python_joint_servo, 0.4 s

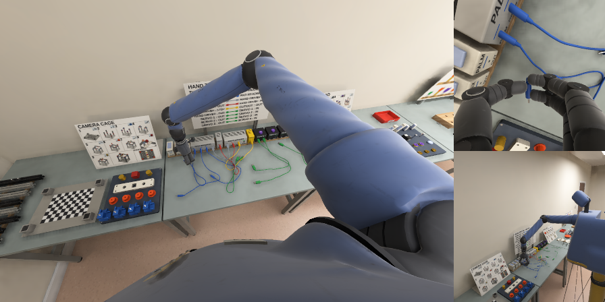R joints 88 4 -120 84 -59 1 -35, 735 120 59, 0 0 -100, -90 -44 0, 2, tips 0 -15 159, 15 6 161, -15 12 160. Torso joints 867. Base. Head -12 52. Camera 132 -18 875, 60 -13 -79, -21 -98 0
arm.servo_j([1.538, 0.063, -2.098, 1.472, -1.037, 0.012, -0.606])
arm.gripper.move(0.002)
arm.move_thumb(0.000, -0.015, 0.159)
arm.move_index(0.015, 0.006, 0.161)
arm.move_middle(-0.015, 0.012, 0.160)
torso.move(0.867)
base.move(0.000, 0.000, 0.000)
head.move(-0.208, 0.907)

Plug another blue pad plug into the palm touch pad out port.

arm.servo_j([1.530, 0.082, -2.043, 1.505, -1.094, -0.009, -0.300])
arm.gripper.move(0.000)
arm.move_thumb(0.000, -0.004, 0.153)
arm.move_index(0.015, -0.004, 0.156)
arm.move_middle(-0.015, 0.004, 0.156)
torso.move(0.865)
